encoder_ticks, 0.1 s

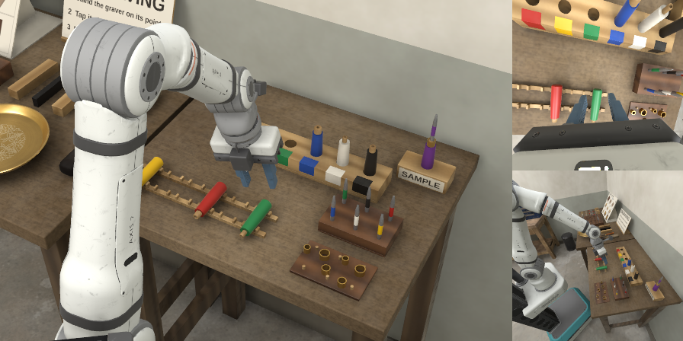R joints 30 13 122 -15 36 5, 439 -255 84, 8 -22 -97, -39 -90 18, 39. Torso joints 380. Base. Camera -566 -135 1039, 73 -8 -68, -12 -99 -1
2385,2192,3434,1874,2457,2103,39,380,0,0,2048

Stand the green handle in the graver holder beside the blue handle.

2424,2130,3554,1953,2285,2122,39,380,0,0,2048
